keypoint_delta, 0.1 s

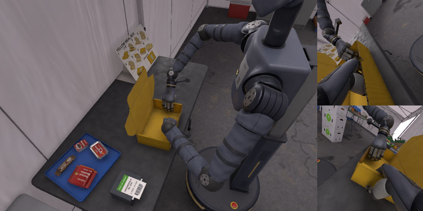R 61 973 867, 8 98 -19, -31 -16 -94, 4, tips 15 40 122, 21 59 125, 4 60 124, -12 61 121, -27 63 109. L 38 980 695, -18 98 10, -31 5 -95, 16, tips 15 -32 124, 21 -62 125, 4 -63 126, -13 -63 121, -28 -65 109. Base. Camera 1759, -2 73 68, 100 3 0

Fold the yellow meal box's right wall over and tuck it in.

R495510505507497488509497497t502512495i500491497m500496498r500500500l500499500 L500509498499501496502500504t501505501i500500500m500500500r500500500l500500500 B500500500
